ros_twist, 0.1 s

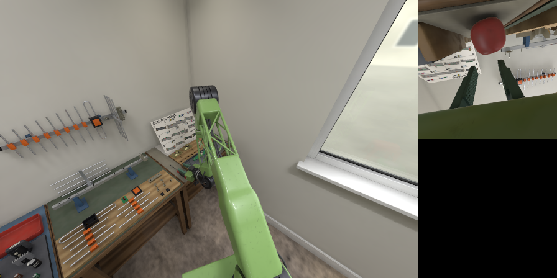R 738 161 54, 76 63 -16, -65 76 -10, 42. Base. Camera 25 170 761, 79 -23 -56, -28 -96 0

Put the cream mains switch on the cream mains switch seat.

twist: {linear: {x: 0.058, y: -0.039, z: 0.026}, angular: {x: -0.52, y: 0.10, z: 0.37}}
gripper: {position: 0.044}
cmd_vel: {linear: {x: 0.000, y: 0.000}, angular: {z: 0.00}}
